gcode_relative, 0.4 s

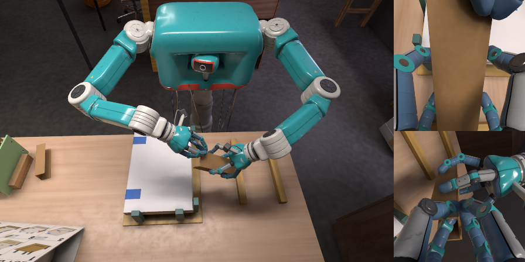R 502 -45 330, 14 79 -60, 89 17 43, 0, tips 0 -7 120, 6 0 123, 0 7 122, -10 0 123. L 521 5 266, -7 -70 -71, -66 -50 56, 75, tips 0 46 124, 42 0 123, 0 -42 123, -45 0 123. Base. Camera 854 -97 955, -57 5 -82, 6 100 2

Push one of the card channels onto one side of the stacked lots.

T1 G91 G1 X0.0 Y0.0 Z0.0 A0.0 B0.0 C0.0 S10.9
T1 M100 (thumb) 0.0 -12.2 2.6
T1 M100 (index) 14.7 0.0 3.8
T1 M100 (middle) 0.0 13.2 3.3
T1 M100 (ring) -13.6 -0.5 2.7
T2 G91 G1 X0.0 Y0.0 Z0.0 A0.0 B0.0 C0.0 S60.1
